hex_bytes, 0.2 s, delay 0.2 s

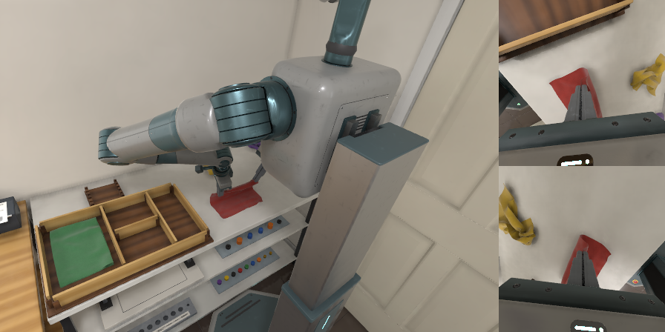R 127 770 1040, -32 94 8, 72 30 -63, 2. L -33 771 914, 1 94 33, -41 -30 86, 2. Base. Camera 855, 7 56 83, 99 -12 0

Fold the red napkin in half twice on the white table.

7CF8B784388F7DF6B8FFF7CB73784074E7E493DFFF800800800
